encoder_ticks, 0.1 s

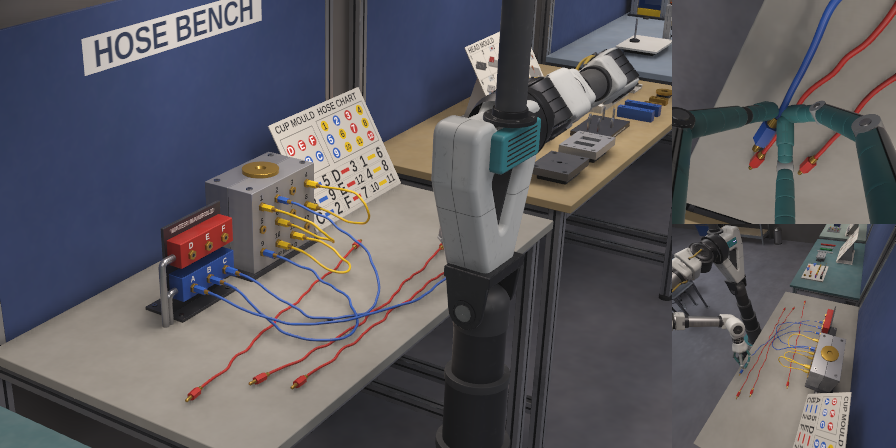R joints 49 90 -94 134 39 -72 56, 326 -495 60, 10 -32 -94, 99 9 7, 0, tips 0 -12 199, 3 2 200, -2 3 196. Torso joints 499. Base. Camera -831 1565 1159, 54 -74 -40, -80 -60 0
2606,3075,980,3572,2487,1225,2683,0,0,-12,199,3,2,200,-2,3,196,499,0,0,2048

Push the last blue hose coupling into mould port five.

2631,2964,984,3604,2482,1050,2628,24,0,9,191,-24,-14,185,15,-9,187,499,0,0,2048
